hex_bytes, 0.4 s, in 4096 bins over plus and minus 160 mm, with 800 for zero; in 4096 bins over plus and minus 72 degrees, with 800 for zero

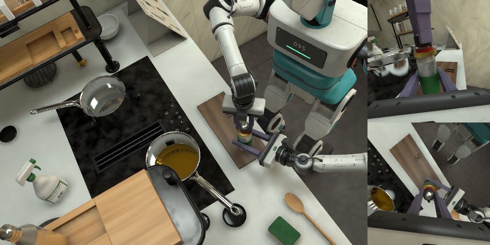R 27 1093 545, 0 100 0, 97 0 -24, 35. L 9 1199 558, -81 17 56, 57 0 82, 55. Base. Camera 1281, -15 87 46, 98 17 0

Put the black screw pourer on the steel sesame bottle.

8018048138017FDCDAFF7800800800800800800A64800800800
